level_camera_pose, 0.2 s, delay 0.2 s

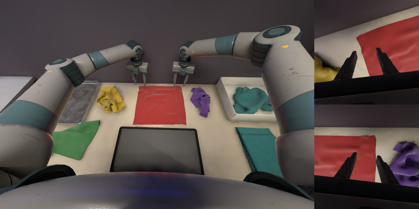R 161 589 584, 0 100 1, 99 0 -17, 58. L -122 590 593, 0 100 1, 99 0 -16, 58. Base. Camera 677, 0 83 56, 100 0 0
R540647396500600501599500483058 L470648398500600501599500484058 B500500500

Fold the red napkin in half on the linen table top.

R543638381500600500588500452062 L466638383500600500588500452062
